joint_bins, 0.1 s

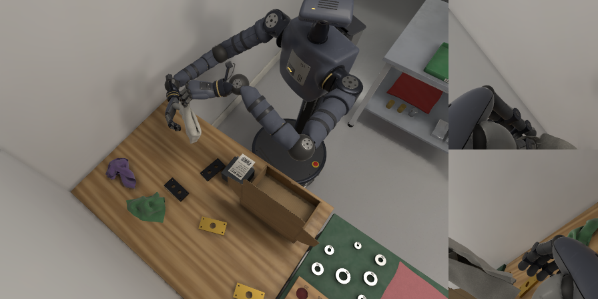R joints 47 31 -36 64 129 -55 6, 648 -110 246, -26 97 -4, 97 26 0, 50, tips 15 14 125, 21 79 125, 4 80 125, -12 80 121, -27 82 109. L joints 94 23 -72 100 37 -58 58, 626 -63 458, 56 -32 -77, -67 38 -64, 0, tips 14 -38 125, 23 -52 126, 3 -51 126, -13 -47 122, -28 -49 110. Torso joints 730. Base. Camera 817 621 1386, -20 -40 -89, -85 52 -5

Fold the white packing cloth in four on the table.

127 128 128 130 127 129 129 133 128 128 128 128 128 128 128 128 128 128 128 128 128 128 128 128 128 128 128 128 128 128 1 128 128 128 128 128 128 128 128 128 128 128 128 128 128 128 128 128 128 128
